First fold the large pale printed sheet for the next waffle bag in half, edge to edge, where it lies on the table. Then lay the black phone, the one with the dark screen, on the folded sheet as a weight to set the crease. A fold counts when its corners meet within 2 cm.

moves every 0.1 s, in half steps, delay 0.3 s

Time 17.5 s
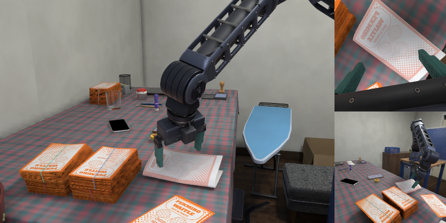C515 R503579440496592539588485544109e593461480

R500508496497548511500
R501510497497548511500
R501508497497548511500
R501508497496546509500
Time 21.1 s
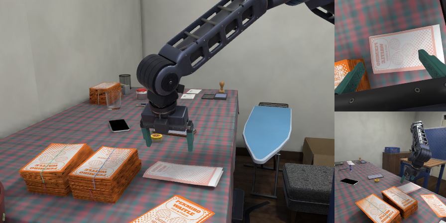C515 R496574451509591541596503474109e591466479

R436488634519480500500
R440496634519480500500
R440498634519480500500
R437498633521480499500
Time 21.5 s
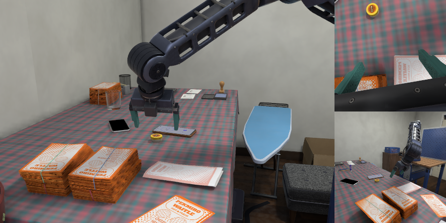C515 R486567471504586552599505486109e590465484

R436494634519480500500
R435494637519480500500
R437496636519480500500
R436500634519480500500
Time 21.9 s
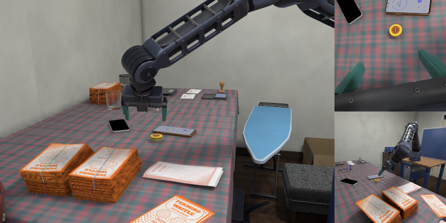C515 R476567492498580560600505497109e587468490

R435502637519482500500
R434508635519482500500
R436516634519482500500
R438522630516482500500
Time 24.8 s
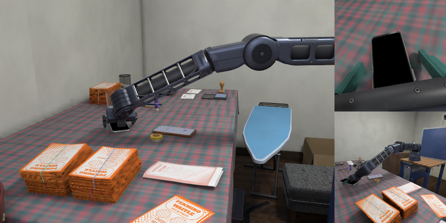C515 R442595564476559577596501529109e573517516

R500500500500500500494
hold
R500500500500500500494
hold
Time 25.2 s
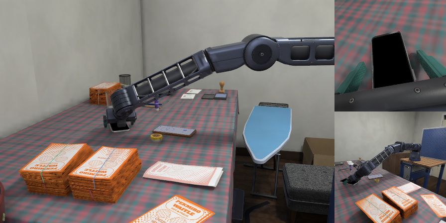C515 R442595564476559577596501529103e573518516

R500500500500500500494
hold
R502498499500500500494
hold
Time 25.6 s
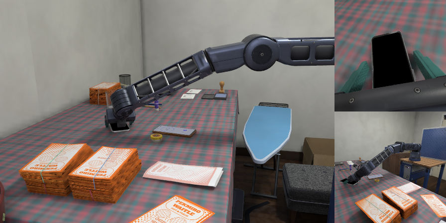C515 R442595564476559577596501529091e573518516

R500498500500500500494
hold
R500500500500500500494
hold
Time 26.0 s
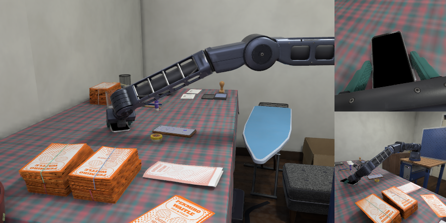C515 R442595564476559577596501529079e573517516

R500500500500500500494
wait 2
R502474499
R504450495500498500500e503440505
R512424481500494500500
R524416462500490500500
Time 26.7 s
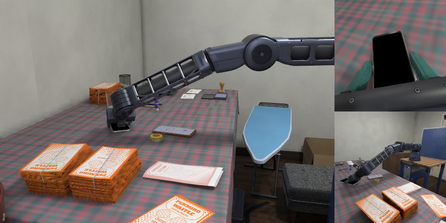C515 R442595564477559577596501529076e573518516

R536414436500486500500
R547412416500482500500
R557420401499478498500
R564430392499474498500
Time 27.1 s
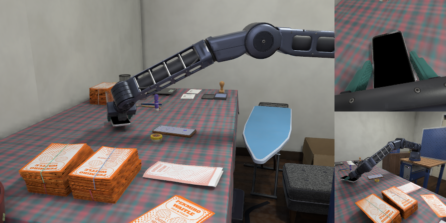C515 R443586562475559577595501531076e574505516

R568450384499472498500
R570468379500470500500
R569482375500470500500
R568490373500470500500
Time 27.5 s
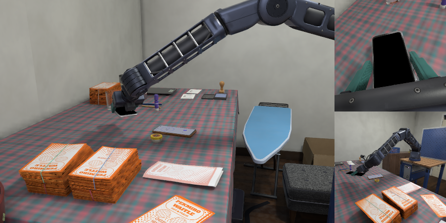C515 R451573547466559573591501542076e581478507

R568494373499468498500
R568498373499468498500
R571498373500468500500e553436440
R572498375500468500500
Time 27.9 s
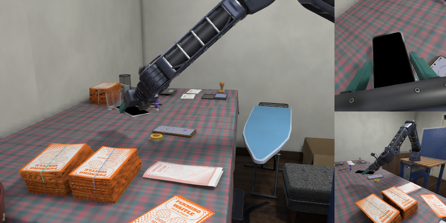C515 R462569528454559567582501557076e589461496

R572500375500468500500
R571500373500468500500
R570504372500470500500
R571506369500470500500
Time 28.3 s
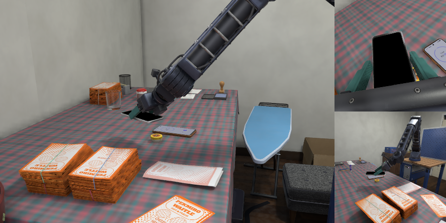C515 R473569507443559557571501570076e598450486

R571510369500470500500
R569518370500470500500
R568530373499472498500
R567538378500476500500
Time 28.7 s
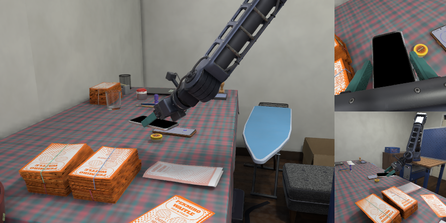C515 R484570487434559547558501582076e606443476

R563544388500480500500
R557544401500482500500
R546536421500486500500
R535528442500488500500
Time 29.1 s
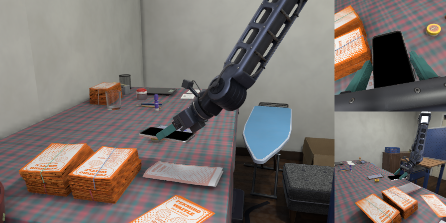C515 R495574467428559535544501590076e611440468

R521518464
hold
hold
hold
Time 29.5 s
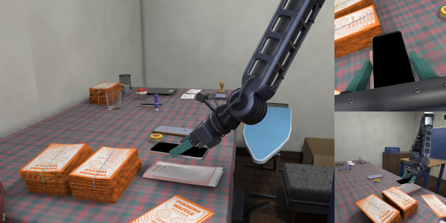C515 R503580453425559529537500593076e613442462

hold
R500518500
R500534500
R500546500
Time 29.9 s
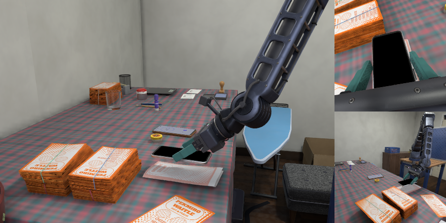C515 R504581451424559528535500594076e613443461

R499542498
R499536498
R500532500
R502528499
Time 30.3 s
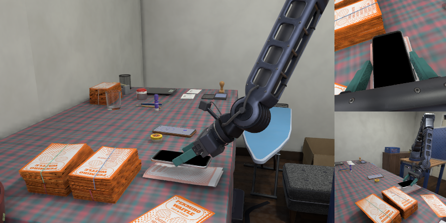C515 R504585451424559528535500594076e612446460

R502526499500500500519
R502520499
hold
hold
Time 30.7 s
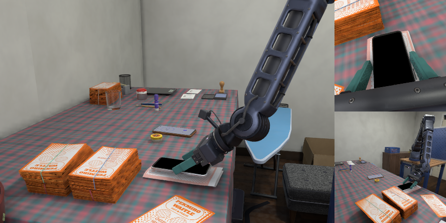C515 R504591451424559528535500594076e609450459

R500500500
hold
hold
R504478500
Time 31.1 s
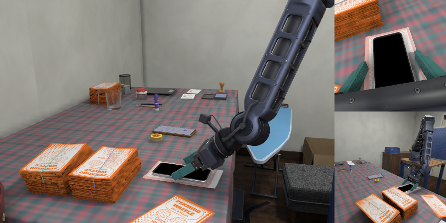C515 R504594450424559528535500594095e608451458

R510454497500500500503
R517430494
R525420492500500500509
R534406487
R541398483500500500504
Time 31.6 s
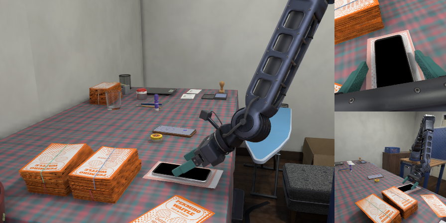C515 R505590450424559528535500594095e609449458

R542396484
R538404486
R532422490
R525442492
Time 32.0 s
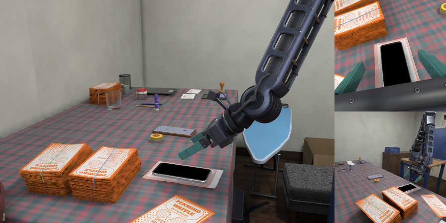C515 R510575448424559528535501594108e617438460

R517464497
hold
hold
hold
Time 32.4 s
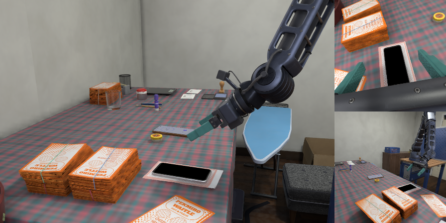C515 R515563446424559528535501594108e626428463

hold
hold
hold
hold
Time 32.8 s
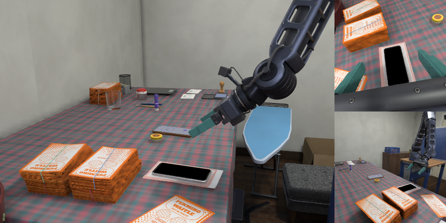C515 R516561446424559528535501594108e628427464

hold
hold
hold
hold
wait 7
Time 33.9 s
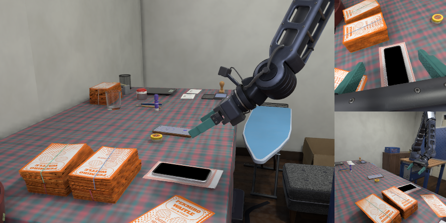C515 R516561446424559528535501594108e627427464

done
